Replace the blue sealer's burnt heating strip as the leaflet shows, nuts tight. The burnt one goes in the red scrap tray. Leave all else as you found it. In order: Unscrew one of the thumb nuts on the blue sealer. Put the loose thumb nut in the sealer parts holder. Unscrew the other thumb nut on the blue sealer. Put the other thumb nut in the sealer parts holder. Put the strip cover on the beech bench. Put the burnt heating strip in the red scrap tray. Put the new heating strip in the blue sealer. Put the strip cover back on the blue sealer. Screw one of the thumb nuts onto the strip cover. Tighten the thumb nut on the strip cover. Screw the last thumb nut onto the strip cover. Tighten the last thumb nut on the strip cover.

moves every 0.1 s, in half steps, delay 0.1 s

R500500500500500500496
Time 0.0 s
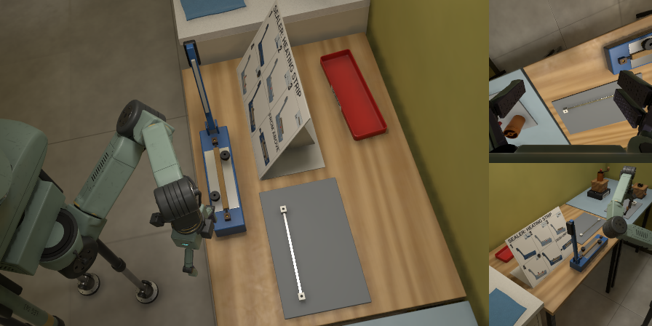C560 R435784358500600500521500598120e399763430

R500502506
R500506517500500500488e481496512
R501510533e459488523
R499514548500500500485e446488530
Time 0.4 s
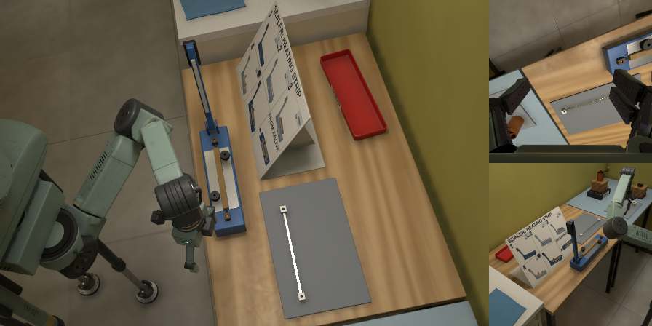C560 R435785360500600500521500598108e398763432

R499518562e449508536
R500524575500500500477e439510540
R502526582e432510539
R500526586500500500479e439520537
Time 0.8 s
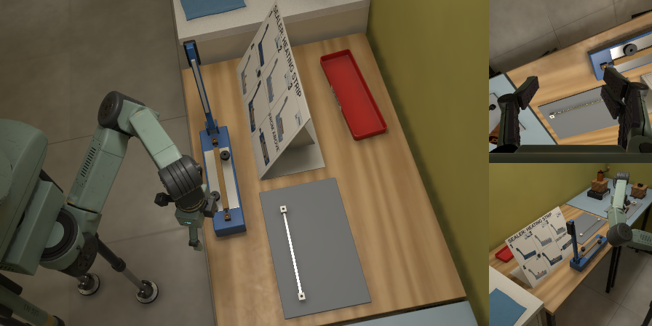C560 R435789374500600500521500598086e386763439

R500528586e435516533
R502528585500500500480e436508526
R502526582e446516522
R502524574501500499490
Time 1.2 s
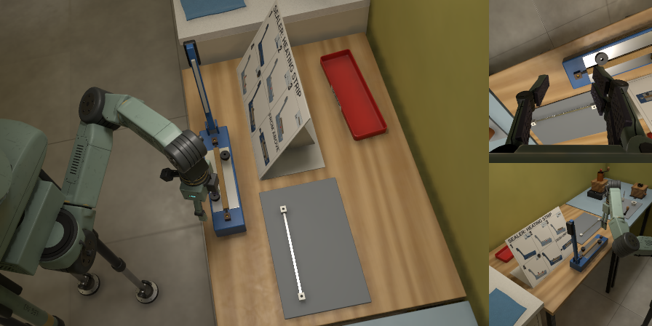C560 R435795392500600499521501598059e372766446

R502522562e466516514
R501518552501500501495e463492505
R500512537e470486501
R500508523e482494501
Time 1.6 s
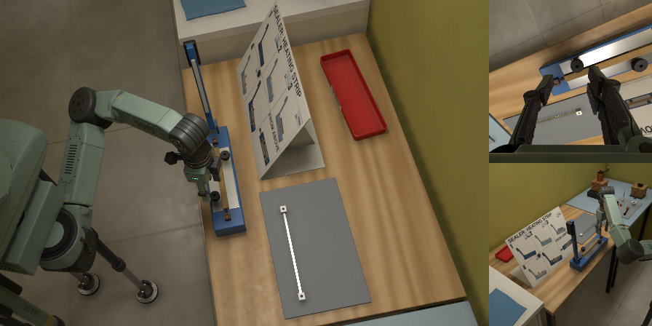C560 R436799405500600499521501598050e364769449

R500504511e493500501
hold
hold
hold
R501504499
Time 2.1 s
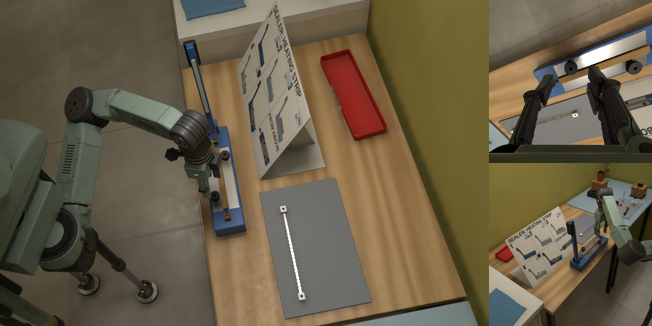C560 R435800407500600500521500598050e361768449

R503512500501502499497
R501522501500504500500
R501528501500506500494
R501536501500510500500
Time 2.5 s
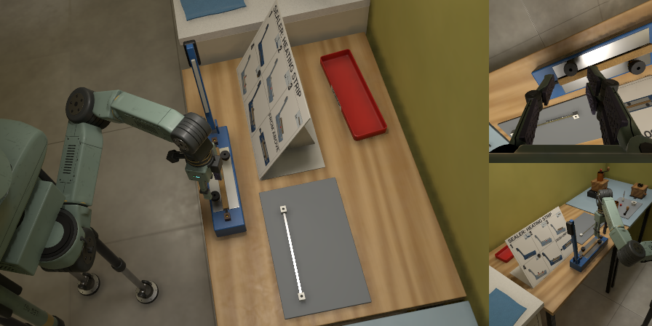C560 R436803407500600500523500597046e361770450

R501542499500510500500
R501542499500510500500
R501538499500510500497
R501530501500508500500
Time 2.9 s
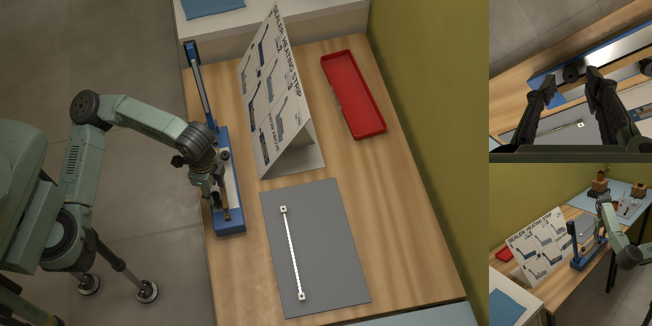C560 R436812407500600500530500595043e362775451

R500524500500506500500
R500516500
R500508500500502500500
R499504501
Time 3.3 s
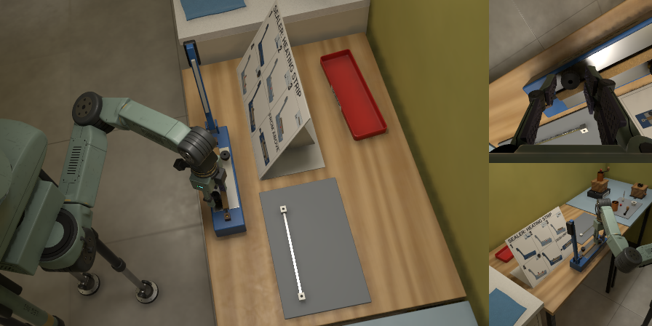C560 R436816407500600500534500594041e362779452

hold
R500500500
hold
R500500500500500500489
R500502500
R500502500500500500460
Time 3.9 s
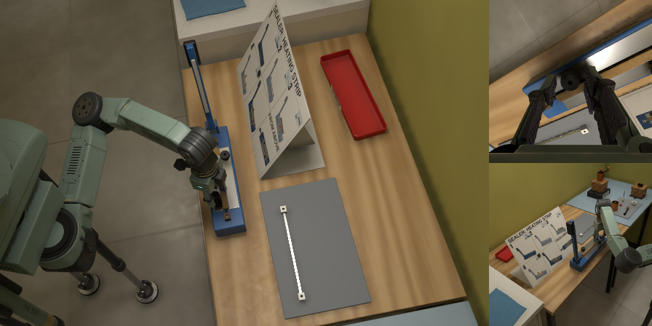C560 R436817407500600500534500594041e362779452

R501502499
hold
hold
hold
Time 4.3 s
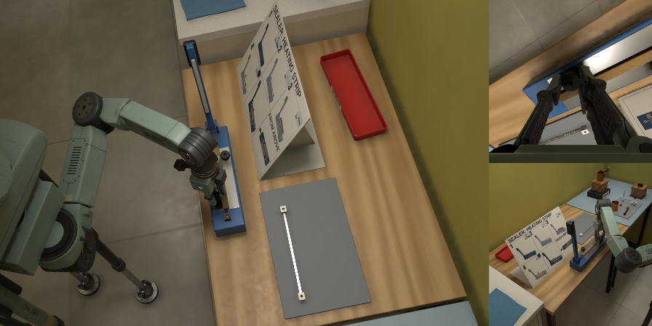C560 R436817407500600500534500594025e362779452

hold
hold
hold
R501500501500496497500
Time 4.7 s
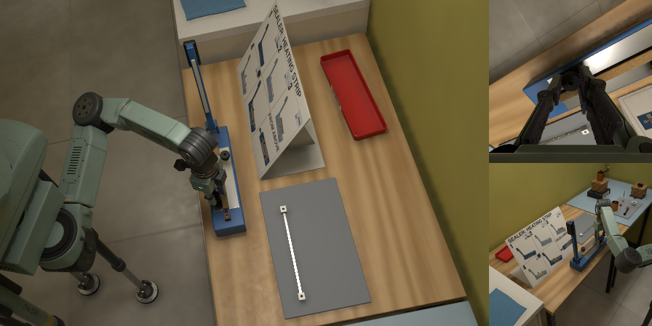C560 R436817407499600500535500594024e362779452

R501502501500492497500
R501502501500484500500
R501502501500478500500
R501500501500470500500e493482496
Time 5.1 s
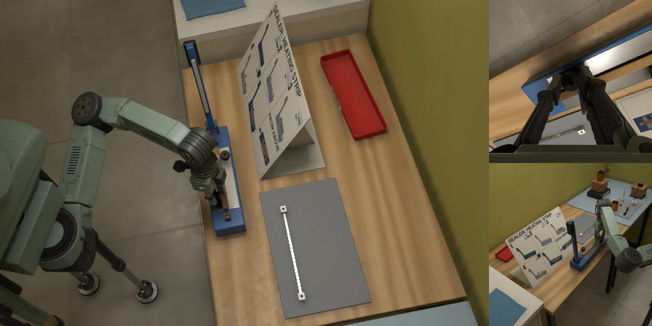C560 R436817407500600500527500596024e361779452

R501500501500466500500
R501500501500468500500
R500500500500470500500
R500500500500474500500
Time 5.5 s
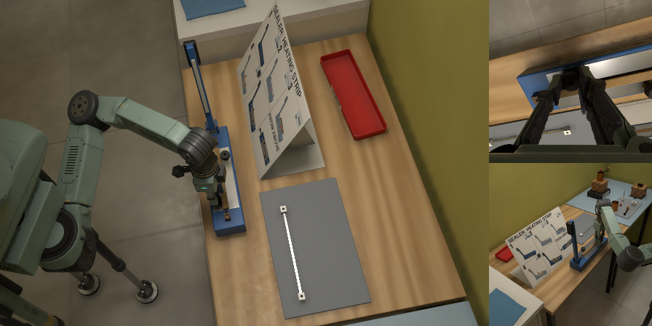C560 R436817407500600500506500600024e360776452

R500502500500480500500
R501500501500486500500
R501500501500492500500
hold
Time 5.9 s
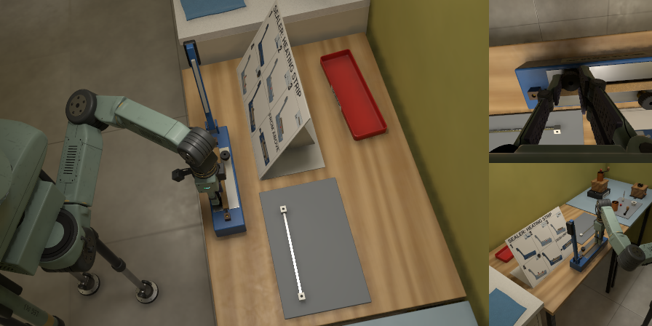C560 R436817407500600500492500600024e359774451

hold
R500500500500484500500
R500500500500464500500
R500500500500442500500
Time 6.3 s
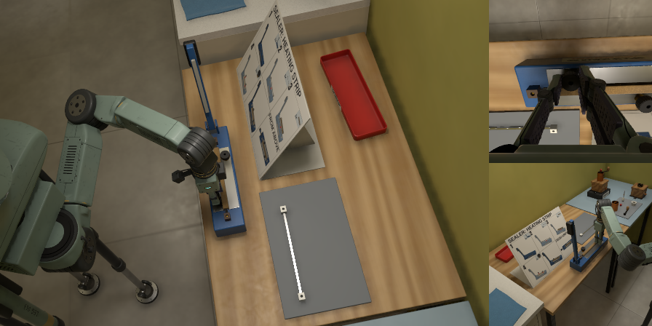C560 R436817407500600500484500599024e359773451

R499502501500428500500
R499500501500412500500e485458487
R500500500500406500500e489472491
R500500500500398500500e496486496
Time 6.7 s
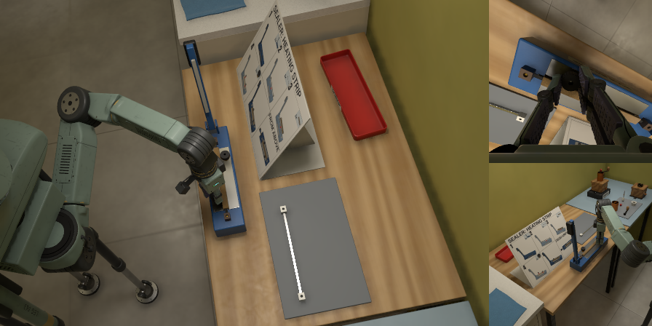C560 R436817407500600500433500575024e357767449

R500500500500400500500e500502500
R500500500500400500500e500500500
R500500500500400500500e501504501
R500500500500400500500e500498500
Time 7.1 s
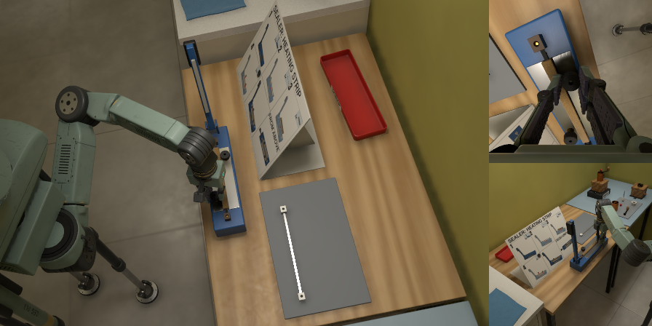C560 R436817407500600500401500511024e356766449

R500500500500400500500e496490496
R500500500500396500500e499496499
R501500499500400500500e503508503
R501500499500400500500e501504501
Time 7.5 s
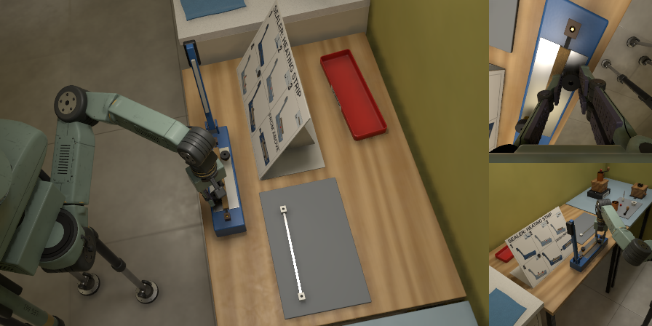C560 R436817407500600500419500441024e356765449

R501500499500398500500e497492497
R501500499500400500500e500496500
R503500500500398500500e499494499
R503500500500398500500e501502501
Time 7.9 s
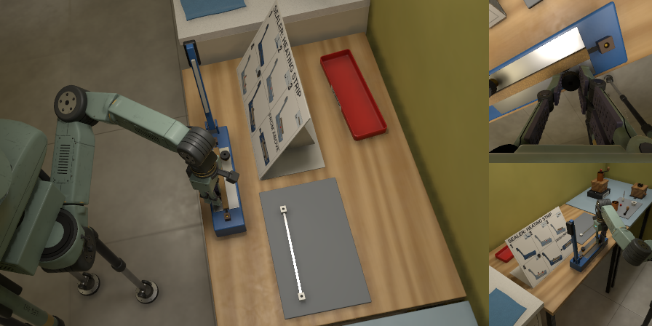C560 R436817407500600500479500402024e356765449

R503500500500398500500e503508503
R503500500500400500500e503506503
R503500500500398500500e501504501
R503500500501400499500e500500500
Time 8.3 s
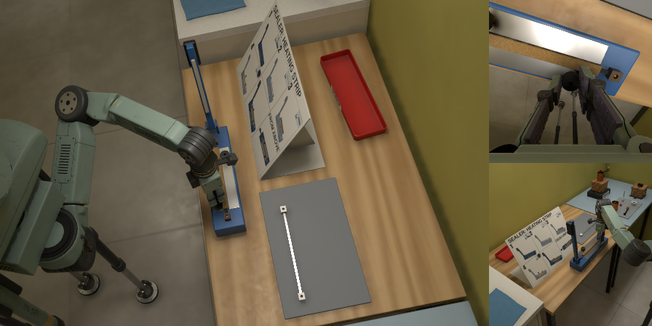C560 R436817407500600500551500414024e356766449

R503502500501400499500e499490496
R503502500500398500500e499496499
R503502500500396500500e503506503
R503502500500400500500e501504501
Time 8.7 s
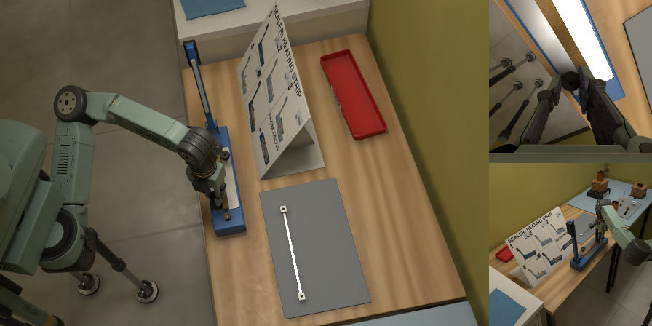C560 R436817407500600500596500471024e356765449

R503502500500402500500e499490496
R503502500500406500500e503502500
R503502500500416500500
R501502501500436500500e497488494
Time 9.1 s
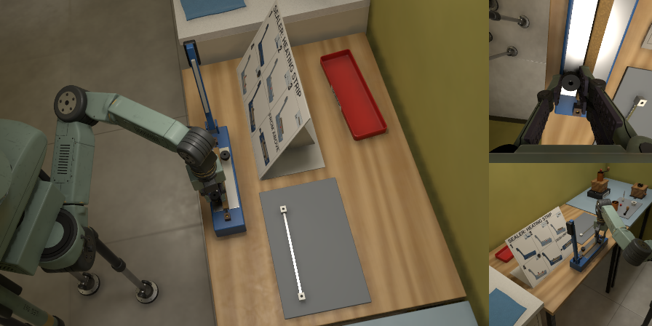C560 R436817407500600500592500539024e356765449

R501502501500454500500e500500500
R501502501500474500500
hold
hold
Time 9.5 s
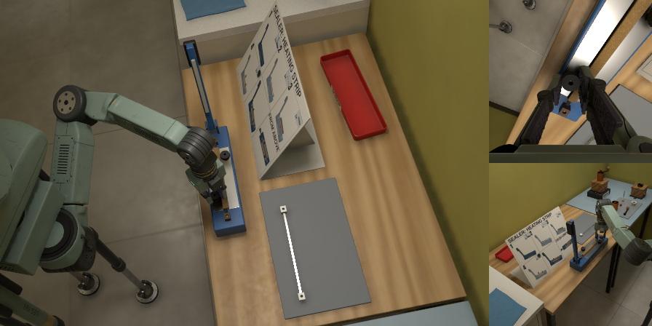C560 R436817407500600500577500564024e356764448

R501500501
R500498503
R500496503
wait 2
R501498501500500500515
R503500503500500500514
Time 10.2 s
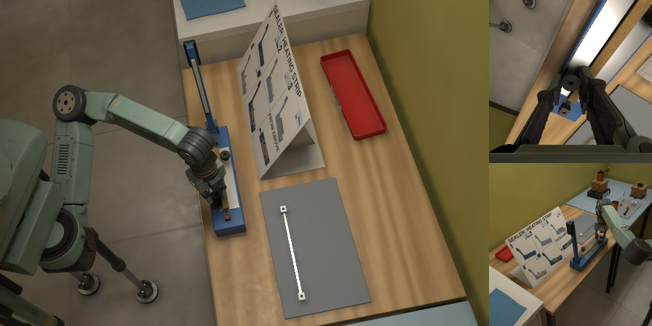C560 R436817407500600500577500564024e356764448

hold
hold
hold
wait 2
R500500500500518500500
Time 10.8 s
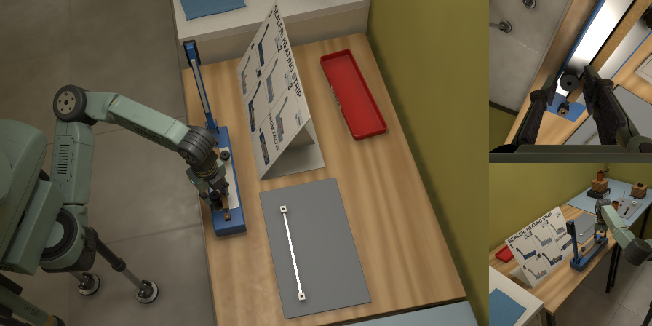C560 R436817407500600500577500564038e356764448

R500500500500536500500
R500500500500556500500e510530510
R500500500500574500500
R500500500500588500500
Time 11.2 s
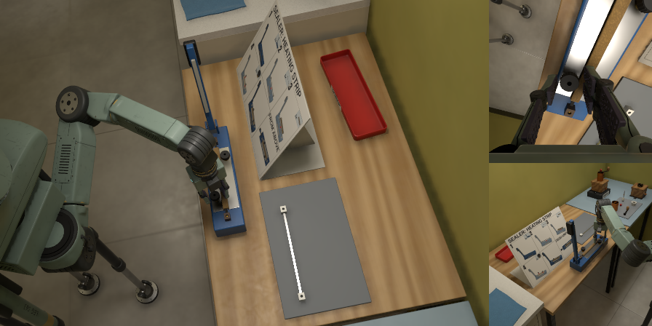C560 R436817407500600499590500544038e357768450

R499500499500596500500
R499500499501600499500e507510502
R500500500501602499500
R500500500501602501500e499492499
